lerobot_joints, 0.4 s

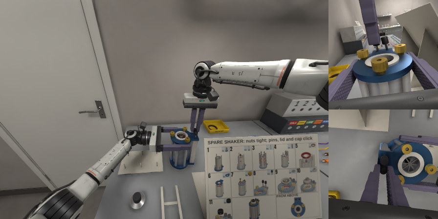R joints 115 22 -115 67 -62 86 42, 564 -163 210, 0 1 -100, 6 100 1, 15. L joints 48 6 -39 54 -60 66 -87, 552 -122 164, -4 -100 0, -100 4 0, 100. Torso joints 401. Base. Camera 160 -4 537, 87 -4 -48, -4 -100 0
{"right_j1.pos": 114.9, "right_j2.pos": 21.8, "right_j3.pos": -115.3, "right_j4.pos": 67.0, "right_j5.pos": -62.4, "right_j6.pos": 85.7, "right_j7.pos": 42.4, "right_grip.pos": 11, "left_j1.pos": 47.9, "left_j2.pos": 6.0, "left_j3.pos": -39.2, "left_j4.pos": 54.3, "left_j5.pos": -59.7, "left_j6.pos": 65.8, "left_j7.pos": -87.2, "left_grip.pos": 78, "t1.pos": 401.0, "forward.pos": 0.0, "left.pos": 0.0, "turn_left.pos": 0.0}

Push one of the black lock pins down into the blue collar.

{"right_j1.pos": 114.6, "right_j2.pos": 21.7, "right_j3.pos": -115.4, "right_j4.pos": 67.0, "right_j5.pos": -62.7, "right_j6.pos": 85.5, "right_j7.pos": 42.5, "right_grip.pos": 7, "left_j1.pos": 47.8, "left_j2.pos": 6.1, "left_j3.pos": -39.1, "left_j4.pos": 54.5, "left_j5.pos": -59.8, "left_j6.pos": 65.5, "left_j7.pos": -87.2, "left_grip.pos": 71, "t1.pos": 400.9, "forward.pos": -0.1, "left.pos": 0.0, "turn_left.pos": 0.0}
